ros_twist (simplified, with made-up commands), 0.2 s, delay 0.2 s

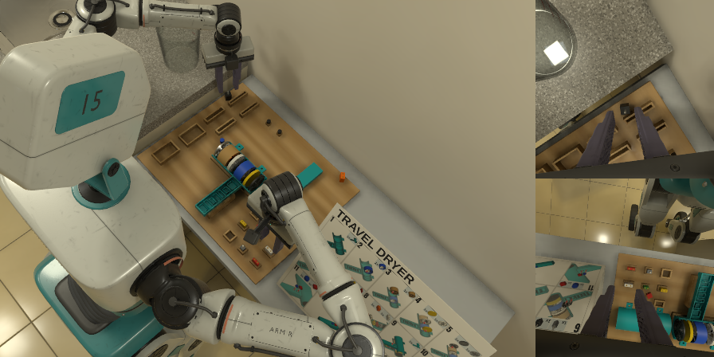R 304 -224 157, 0 0 -100, 1 100 0, 34. L 566 212 69, 0 0 -100, 90 -44 0, 34. Base. Camera -56 -466 1279, 37 29 -89, 72 -69 7

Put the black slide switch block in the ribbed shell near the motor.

right_twist: {linear: {x: 0.000, y: 0.000, z: 0.000}, angular: {x: 0.00, y: 0.00, z: 0.00}}
right_gripper: {position: 0.034}
left_twist: {linear: {x: 0.000, y: 0.000, z: -0.057}, angular: {x: 0.00, y: 0.00, z: 0.00}}
left_gripper: {position: 0.034}
cmd_vel: {linear: {x: 0.000, y: 0.000}, angular: {z: 0.00}}
